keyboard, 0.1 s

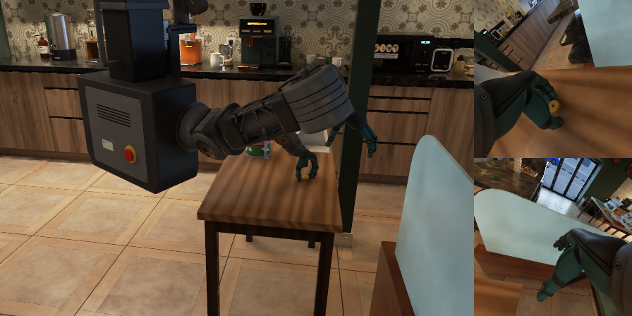R 315 385 1034, 5 99 14, 90 1 -43, 96, tips 15 -12 123, 21 106 124, 4 106 125, -13 107 122. L 267 644 1391, 0 100 0, -82 0 -57, 47, tips 15 -16 124, 24 -78 125, 6 -78 125, -10 -40 66. Base. Camera 1438, 0 38 93, 100 0 0

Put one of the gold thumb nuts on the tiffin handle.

L> x1
